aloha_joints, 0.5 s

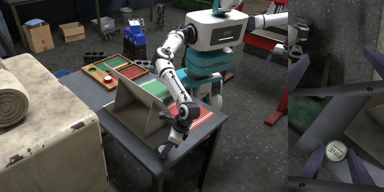R joints 94 48 -113 48 92 -88 -50, 509 -555 38, -21 -23 -95, -75 66 0, 51. L joints 116 60 -106 125 104 -89 0, 361 242 147, 0 0 -100, 89 45 0, 128. Torso joints 375. Base. Camera 1063 -892 816, -73 32 -60, 39 92 0
[2.021, 1.051, -1.843, 2.180, 1.819, -1.546, -0.004, 1.00, 1.639, 0.842, -1.979, 0.831, 1.604, -1.543, -0.876, 0.40, 0.375, 0.000, 0.000, 0.000]

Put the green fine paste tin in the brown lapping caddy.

[2.021, 1.052, -1.843, 2.181, 1.819, -1.546, -0.004, 1.00, 1.745, 0.868, -1.969, 0.887, 1.592, -1.644, -0.869, 0.30, 0.375, 0.000, 0.000, 0.000]
